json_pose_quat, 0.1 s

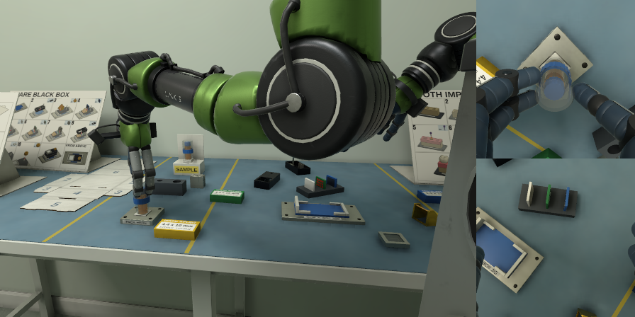R 405 5 165, 50 30 -81, 63 -77 10, 126, tips 0 -75 146, 12 74 147, -12 74 147. L 303 492 75, 0 0 -100, 80 61 0, 28, tips 0 24 145, 12 -21 147, -12 -22 147. Camera -231 228 279, 96 10 -25, 10 -100 0
{"right": {"position": [0.405, 0.005, 0.165], "rotation": [0.058, -0.892, -0.334, -0.300], "gripper": 0.126, "thumb": [0.000, -0.075, 0.146], "index": [0.012, 0.074, 0.147], "middle": [-0.012, 0.074, 0.147]}, "left": {"position": [0.303, 0.492, 0.075], "rotation": [0.002, -0.444, -0.896, 0.001], "gripper": 0.028, "thumb": [0.000, 0.024, 0.145], "index": [0.012, -0.021, 0.147], "middle": [-0.012, -0.022, 0.147]}}

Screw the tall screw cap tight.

{"left": {"position": [0.303, 0.492, 0.074], "rotation": [0.002, -0.505, -0.863, 0.001], "gripper": 0.012, "thumb": [0.000, 0.017, 0.143], "index": [0.012, -0.016, 0.145], "middle": [-0.012, -0.016, 0.145]}}
